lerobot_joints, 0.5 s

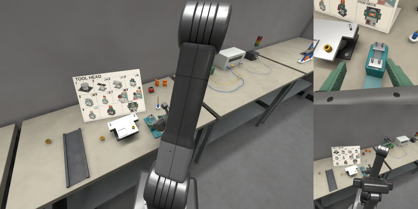R joints 11 37 119 95 45 31, 419 96 130, 47 63 -62, 80 -59 0, 72. Torso joints 539. Base. Camera -87 12 736, 72 10 -68, 14 -99 0
{"j1.pos": 11.0, "j2.pos": 36.6, "j3.pos": 119.3, "j4.pos": 94.6, "j5.pos": 45.2, "j6.pos": 31.0, "grip.pos": 66, "t1.pos": 538.9, "forward.pos": 0.0, "left.pos": 0.0, "turn_left.pos": 0.0}

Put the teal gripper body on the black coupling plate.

{"j1.pos": 14.0, "j2.pos": 42.7, "j3.pos": 126.0, "j4.pos": 122.4, "j5.pos": 48.4, "j6.pos": 11.6, "grip.pos": 66, "t1.pos": 539.0, "forward.pos": 0.1, "left.pos": 0.1, "turn_left.pos": 0.0}
